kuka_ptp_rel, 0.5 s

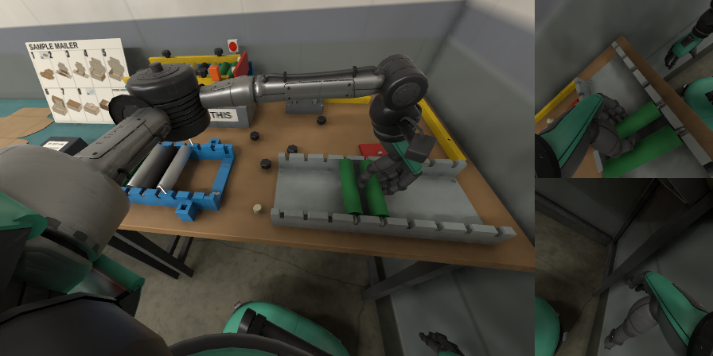R joints -50 12 11 125 19 -30 -3, 225 -289 603, 0 0 -100, 100 0 0, 96, tips 15 -12 123, 21 106 124, 4 106 125, -13 107 122, -28 104 102. L joints 95 20 -86 94 86 -74 0, 460 -56 896, -9 30 -95, -27 91 31, 35, tips 15 -22 125, 21 -71 126, 4 -72 126, -12 -72 122, -28 -73 109. Torso joints 206. Base. Head 24 42. Camera 149 34 1248, 56 30 -77, 40 -91 -7

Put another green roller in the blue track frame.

L: PTP_REL {A1 -0.01, A2 0.08, A3 0.01, A4 0.11, A5 -0.01, A6 0.01, A7 0.02}
L: GRIP(14.0)
L: SET_thumb({thumb_x 0.0, thumb_y -6.4, thumb_z 0.0})
L: SET_index({index_x 0.0, index_y 3.2, index_z 0.3})
L: SET_middle({middle_x 0.0, middle_y 5.8, middle_z 0.0})
L: SET_ring({ring_x 0.0, ring_y 5.9, ring_z 0.0})
L: SET_little({little_x 0.0, little_y 5.9, little_z 0.0})
